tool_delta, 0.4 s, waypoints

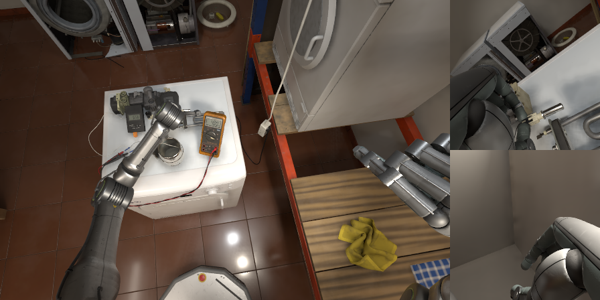R 197 302 112, -54 36 76, -68 -72 -13, 14, tips 18 33 148, 18 79 149, 7 52 88, -12 48 78, -25 47 71. L -206 901 546, -10 99 11, 23 13 -97, 0, tips 20 -45 127, 22 -65 129, 8 -53 75, -12 -51 67, -26 -50 61. Camera 965, 1 93 38, 100 -1 0

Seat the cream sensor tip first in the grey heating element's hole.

R500501500500500500499t500500500i500499500m500500500r500500500l500500499 L453509539499509498501t503483491i504518489m500501501r500500500l500500500
